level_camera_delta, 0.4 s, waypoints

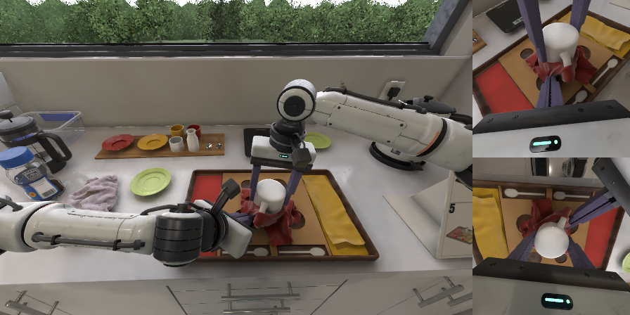R 86 385 313, -9 100 -3, -99 -8 11, 77. L 27 433 277, 41 72 56, 81 0 -59, 2. Base. Head -3 39. Camera 465, 0 63 78, 100 0 0

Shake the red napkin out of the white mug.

R508501503497499510490 L497506503499499501498 B500500500
